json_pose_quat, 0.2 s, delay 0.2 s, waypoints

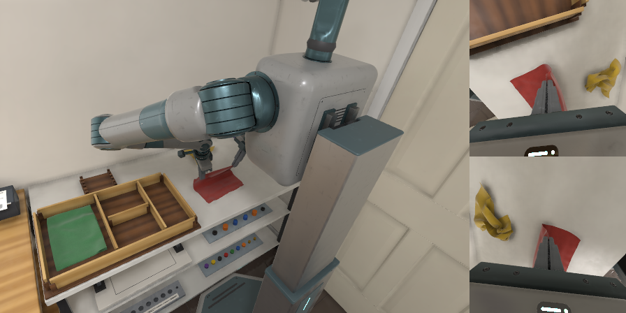R 484 -184 77, 24 19 -95, -95 -13 -27, 2. L 475 23 83, 24 -21 -95, 95 -15 27, 2. Base. Camera -319 550 855, 62 -56 -56, -60 -79 12
{"right": {"position": [0.484, -0.184, 0.077], "rotation": [0.153, -0.753, 0.640, -0.032], "gripper": 0.002}, "left": {"position": [0.475, 0.023, 0.083], "rotation": [0.158, 0.758, 0.632, 0.026], "gripper": 0.002}, "base": [0.000, 0.000, 0.000]}

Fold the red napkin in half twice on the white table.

{"right": {"position": [0.476, -0.185, 0.075], "rotation": [0.165, -0.768, 0.617, -0.041], "gripper": 0.000}, "left": {"position": [0.465, 0.023, 0.081], "rotation": [0.171, 0.774, 0.609, 0.032], "gripper": 0.000}, "base": [0.000, 0.000, -0.001]}
